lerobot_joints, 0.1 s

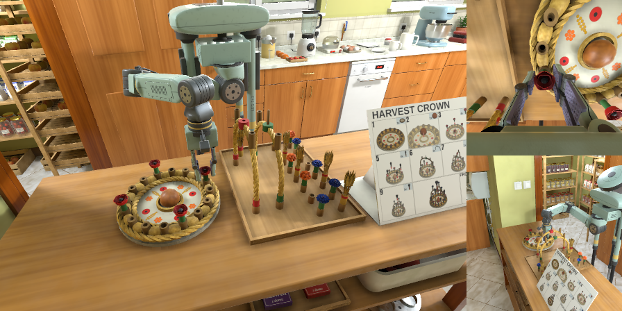R joints 80 102 -77 113 -74 97 35, 631 -162 80, 0 -1 -100, 0 -100 1, 32. Torso joints 615. Base. Camera 1245 -202 522, -82 17 -54, 23 97 -4
{"j1.pos": 80.1, "j2.pos": 101.9, "j3.pos": -77.5, "j4.pos": 113.2, "j5.pos": -74.3, "j6.pos": 96.7, "j7.pos": 35.4, "grip.pos": 27, "t1.pos": 615.0, "forward.pos": 0.0, "left.pos": 0.0, "turn_left.pos": 0.0}

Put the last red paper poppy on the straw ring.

{"j1.pos": 79.9, "j2.pos": 101.6, "j3.pos": -77.8, "j4.pos": 113.0, "j5.pos": -74.4, "j6.pos": 96.4, "j7.pos": 35.2, "grip.pos": 23, "t1.pos": 614.9, "forward.pos": 0.0, "left.pos": 0.0, "turn_left.pos": 0.0}
